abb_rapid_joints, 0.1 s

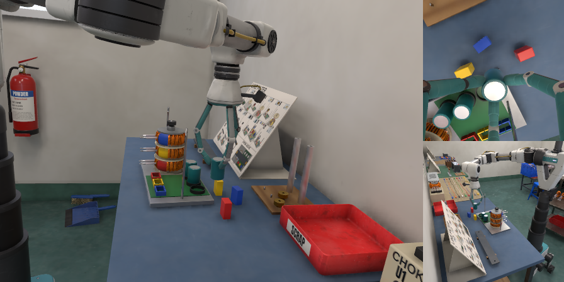R joints 73 65 -77 95 -98 87 9, 504 -342 113, 0 -1 -100, -94 -35 0, 28, tips 0 -19 198, 18 11 198, -18 11 199. Torso joints 411. Base. Camera 97 -971 373, 50 82 -27, 86 -50 9
MoveAbsJ [73.1,65.1,-77.2,95.0,-98.4,87.3,9.1], vmax, fine, tool0;
g_MoveTo 28.4;
Set_thumb [0.0,-19.1,198.0];
Set_index [18.1,11.4,198.4];
Set_middle [-18.2,11.0,198.6];
Set_torso [410.5];
Set_base [0.0,0.0,0.0];

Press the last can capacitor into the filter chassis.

MoveAbsJ [71.2,64.2,-78.3,101.0,-99.6,85.7,20.2], vmax, fine, tool0;
g_MoveTo 13.4;
Set_thumb [0.0,3.7,190.0];
Set_index [-12.6,-7.7,184.5];
Set_middle [12.7,-7.9,184.7];
